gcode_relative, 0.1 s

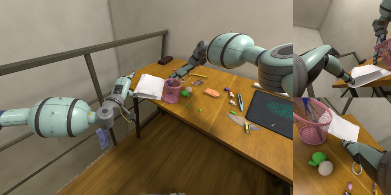R 700 -242 751, -10 -20 -97, 44 87 -22, 29, tips 55 104 74, 27 143 97, 4 154 101, -17 145 98. L 597 39 823, 80 -29 -52, -53 7 -85, 63, tips 27 3 126, 15 -107 123, 6 -44 81, -10 -40 70. Camera 131 -3 1124, 78 -3 -63, -4 -100 0

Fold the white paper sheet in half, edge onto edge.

T1 G91 G1 X0.0 Y0.0 Z0.0 A0.0 B0.0 C0.0 S14.5
T1 M100 (middle) 0.1 1.2 0.1
T2 G91 G1 X0.0 Y0.0 Z0.0 A0.0 B0.0 C0.0 S70.9
T2 M100 (thumb) -1.6 0.1 -0.7
T2 M100 (middle) 0.0 0.3 -4.6
